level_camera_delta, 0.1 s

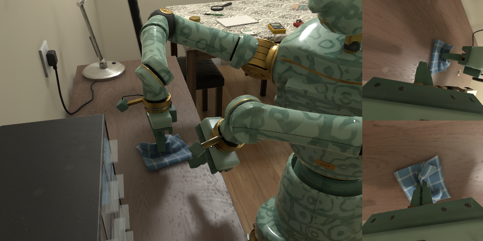R -76 559 740, 0 100 0, -26 0 96, 3. L 12 526 629, -49 79 36, -28 -54 80, 0. Camera 1388, -2 54 84, 100 4 0

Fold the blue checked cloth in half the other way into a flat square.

R500496512500501499500 L500500500
